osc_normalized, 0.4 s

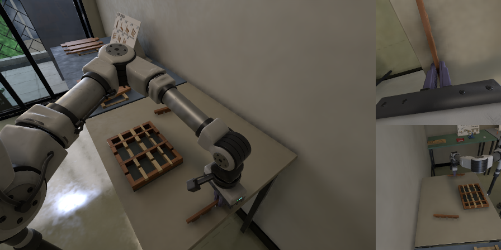R 613 -142 21, 0 0 -100, 12 99 0, 7. Base. Camera 391 -282 542, 46 59 -67, 78 -62 -1

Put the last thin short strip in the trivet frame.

[-0.011, 0.019, 0.230, -0.001, -0.002, 0.028, 1.00, 0.000, 0.000, 0.000]
